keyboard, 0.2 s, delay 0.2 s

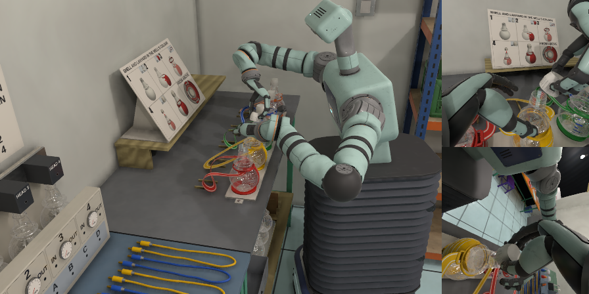R 95 595 1355, -27 91 -30, 70 -2 -71, 29, tips 12 18 104, 21 58 105, 5 59 105. L 72 642 1300, 13 64 76, 97 8 -24, 67, tips 13 0 105, 20 -79 106, 5 -80 105. Base. Camera 1596, -2 47 88, 100 5 0

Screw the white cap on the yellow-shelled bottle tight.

R> f4 x15 L> x1
